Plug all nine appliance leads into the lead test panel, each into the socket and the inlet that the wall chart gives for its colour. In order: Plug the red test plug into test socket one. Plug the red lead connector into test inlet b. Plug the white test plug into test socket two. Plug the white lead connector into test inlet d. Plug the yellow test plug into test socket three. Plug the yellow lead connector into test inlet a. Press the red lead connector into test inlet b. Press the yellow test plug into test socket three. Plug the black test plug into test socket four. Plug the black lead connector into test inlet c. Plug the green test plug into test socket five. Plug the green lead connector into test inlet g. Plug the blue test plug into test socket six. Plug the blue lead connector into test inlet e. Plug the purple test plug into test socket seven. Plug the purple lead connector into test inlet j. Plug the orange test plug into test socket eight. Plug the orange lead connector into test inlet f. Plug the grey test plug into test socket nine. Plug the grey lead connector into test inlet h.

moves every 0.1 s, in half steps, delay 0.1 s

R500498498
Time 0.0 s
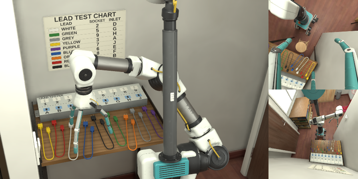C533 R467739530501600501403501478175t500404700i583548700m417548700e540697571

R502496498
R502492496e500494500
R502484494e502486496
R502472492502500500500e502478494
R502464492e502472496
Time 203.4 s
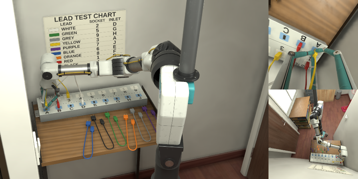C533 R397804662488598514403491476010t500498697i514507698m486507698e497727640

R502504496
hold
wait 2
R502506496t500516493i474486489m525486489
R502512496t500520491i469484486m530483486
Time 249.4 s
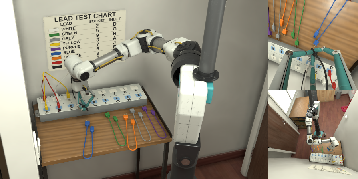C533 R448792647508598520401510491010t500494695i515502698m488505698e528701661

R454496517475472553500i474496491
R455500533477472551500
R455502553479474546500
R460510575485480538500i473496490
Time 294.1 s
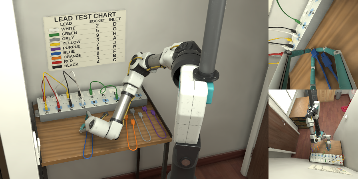C533 R451819647469554579518584449024t500485699i518508700m482508700e520726645

R504492498t500511495i479490491m521490491
R502486496t500512495i477490490m523489491
R502476496
R496458498500502504500
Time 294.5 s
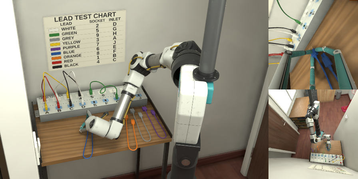C533 R451818647469554579518584449016t500491695i517504698m483505698e521726646

R490432504498506508500t500505498
R484412512496514514500m523493492e503460526
R482400520494524520500
R485398528493532526500
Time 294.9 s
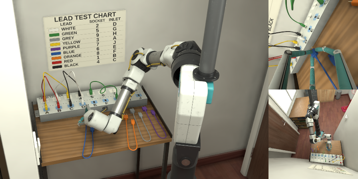C533 R449807648470554579511584447016t500491695i517504698m483505698e522722649

R491398532491538530500i477494492
R497400536491542534500
R501404538493544536500
R509408540493546538500
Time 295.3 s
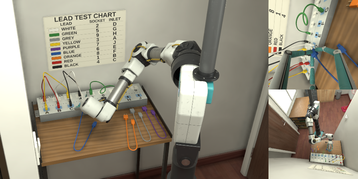C533 R448791654478554581485581443016t500491695i517504698m484505698e523716653

R519414544495546538500
R531418547491546540500t500504499
R539422549487542544500e551458539
R545426551481536546500i476495491m523493491
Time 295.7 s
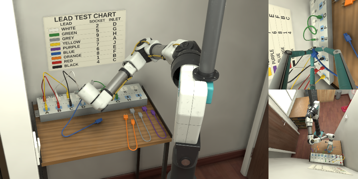C533 R451778662488554583454571447016t500491695i517504698m484505698e527712656

R553430551477530549500
R557438553473526549500
R561448555469522549500
R561458557465518549500
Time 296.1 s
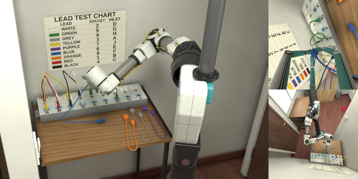C533 R460768671486562577428547449016t500491695i516504698m484505698e540703665

R559468557461514547500
R557478557459510545500
R555486559455506543500m523494492
R551496561453502539500
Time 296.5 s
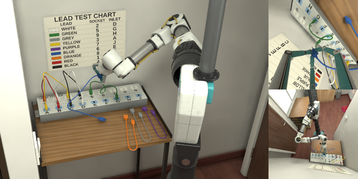C533 R468764680474572564415515449016t500491695i516504698m484505698e562686671

R546506565449500537500i475496491
R536522567445498533500m523494491
R526538573443496529500e570444480
R516548572445496523500m524494491
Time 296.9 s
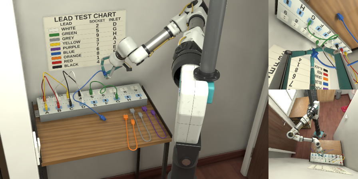C533 R474767690459581542415483450016t500491695i516504698m484505698e583667669

R504552568450496519500
R497552562456496513500
R489556556462498511500i475496491
R483562550464500509500
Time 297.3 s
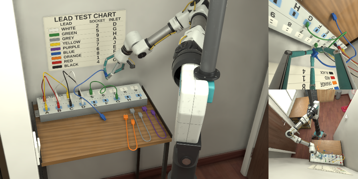C533 R474777700451585516419461456016t500491695i516504698m484505698e586664668

R479574544466502505500
R473582541470502503500t500503499
R473582529476500501500m524495491
R474572517
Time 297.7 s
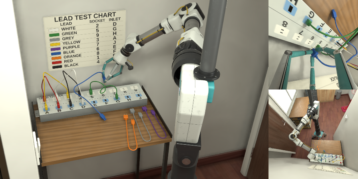C533 R470789708448585501420451465016t500491695i516505698m484505698e577671671

R484556504494500500500i474497491
R494540498
R500524496
R502512496
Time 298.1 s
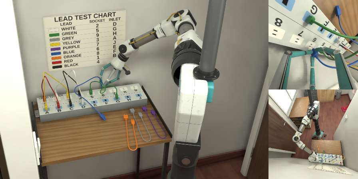C533 R467799709448585497420450467016t500491695i516505698m484505698e569681671

Rm525495491
hold
hold
hold
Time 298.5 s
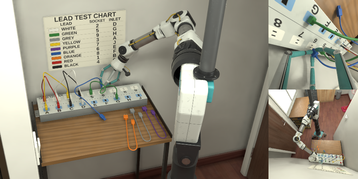C533 R467801709448585497420450467015t500491695i516505698m484505698e568682671

hold
R502496494
Rt500502500
R502494494
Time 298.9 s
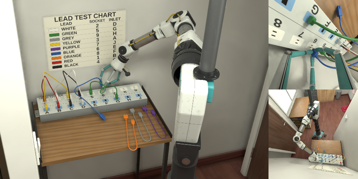C533 R467801709448585497420450467015t500491695i516505698m484505698e568682671

R502494494
hold
Ri474496490
hold
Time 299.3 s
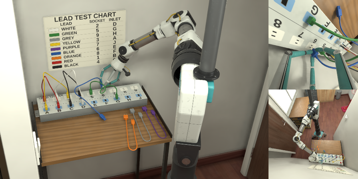C533 R467800709448585497420450467016t500491696i516505698m484505698e568682671

R502498496500500502500
R502506494496498508500
R502512494494498514500
R502512494m526496490
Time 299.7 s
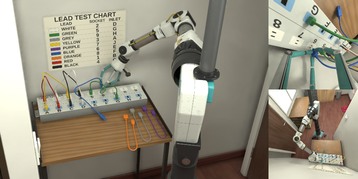C533 R467801709446584496421448467016t500491696i516505698m484505698e568682671

R502508494
R502504494
R502502494i474496491
R502504496
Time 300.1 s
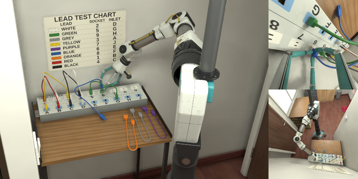C533 R467803708442582494424444468016t500491696i516505698m484506698e567683671

R502504496
R502506496
R500504494
R500504494i474497491m525494491
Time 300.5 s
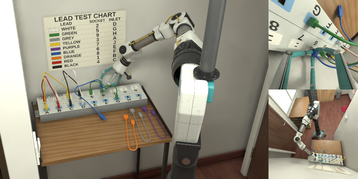C533 R467804708442582494424444468015t500492695i516505698m484506698e566684671

Rt500501500
hold
R502500496
hold
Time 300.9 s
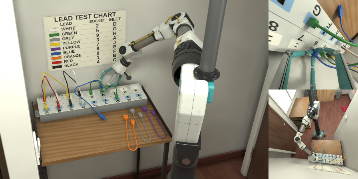C533 R467805708442581494424444468015t500492695i516506698m484507698e566684671

hold
R500502496t500507497i465492485m533489486
R498508496t500508497i464491484m535488485
R498512496i463491484
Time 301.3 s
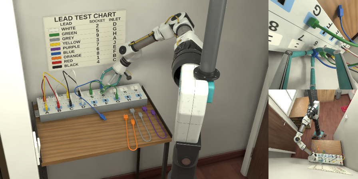C533 R467805708442581494424444468014t500493695i516506698m484506697e566684671

R498516496m535488484
R500516496
R500518496i464491485m536488484
R500522496
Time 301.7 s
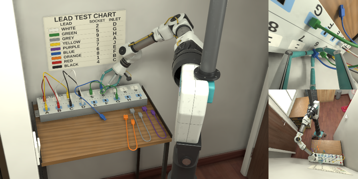C533 R467806708442581494424444468014t500494694i516506698m484507697e565686671

R500526494t500505498
R500526494m535488485
Rt500509496i469484486m530484487
R500512494
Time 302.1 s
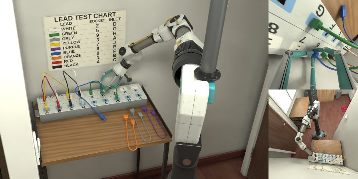C533 R467808709442581495424443468014t500495694i516507698m484507697e564687671

R498506494
R498498494m532487487
R500494494
R500494494
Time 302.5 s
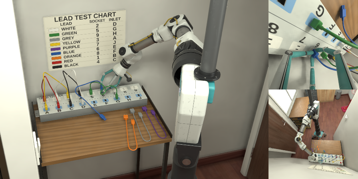C533 R467808708442581494424444468013t500495694i515506698m484505697e564687671

Rt500510496i470486487m532489487
hold
R500500494m531490487
hold
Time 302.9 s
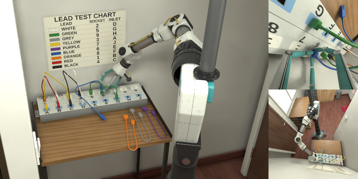C533 R467808708442582494424444468013t500494694i516506698m484504698e565686671

Rm532490487
hold
Rm532491487
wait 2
Rt500507497i478490491m523493491
Rt500502499i494497498m507498498
Rt500499500i501500500m499500500
Rt500499500i501501500m499501500
Rt500498500i501501500m499501500
R500498496t500498500i502501500m499501500
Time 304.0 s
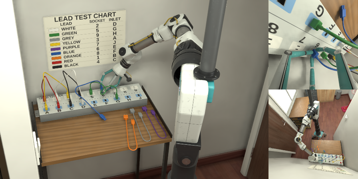C533 R467808708442582494424444468018t500493694i518507698m481505698e565686671

Rt500496500i503502500m498502500
Ri502501500
hold
Rt500496502m500501500
Rt500496502
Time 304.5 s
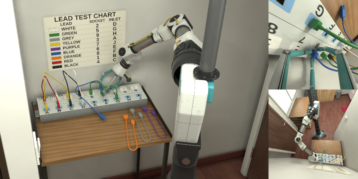C533 R467808708442582494424444468024t500489694i520508698m479507698e565686671

R504492496t500496502
R506488496t500495502
R510480496
R512470494
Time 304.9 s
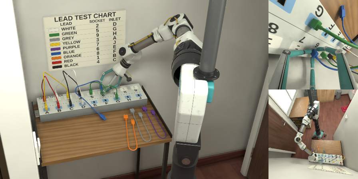C533 R468807708443582494424444468026t500485696i520508698m479508698e565686671

R516450492i500501500
R516426486m500501500
R503392474498504496500t500498501i501502501m500502501
R483368458494508488500t500495502i501502501m500503501e546444497
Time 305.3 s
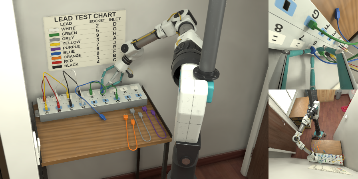C533 R470799707443582494424444468028t500483696i520509698m479508698e569681671

R461368441489516476500t500494502i501503501e528466497
R444380431487524466500t500495502m500502501
R432402420485536454500
R426420406487546444500m500501500
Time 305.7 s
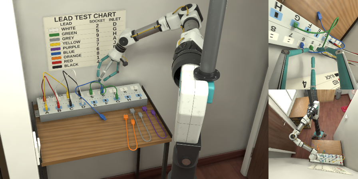C533 R465779698454589494414454478035t500476699i521512699m479512700e575673671

R429448392489554438500t500499500
R439474385492560434500
R455510383498562434500
R467546383502562432500
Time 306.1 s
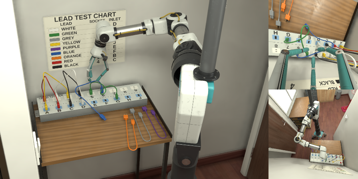C533 R456772681485599497401486509036t500475699i521512699m479512699e561684671

R485580384508560434500
R501606388513556438500
R522618401517550446500
R538624419517540454500e417572442
